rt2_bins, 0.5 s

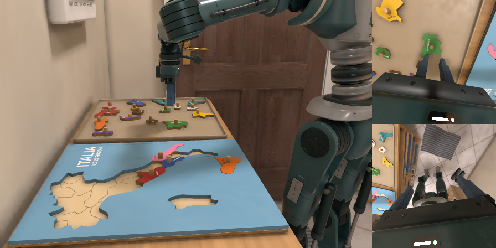R 332 -120 386, 0 0 -100, 0 -100 0, 110. L 360 388 95, 0 0 -100, -74 68 0, 27. Base. Camera -531 973 375, 77 -55 -32, -59 -81 0

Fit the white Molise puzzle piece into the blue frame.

0 128 128 128 128 128 128 0 188 76 123 129 128 184 192 128 128 128
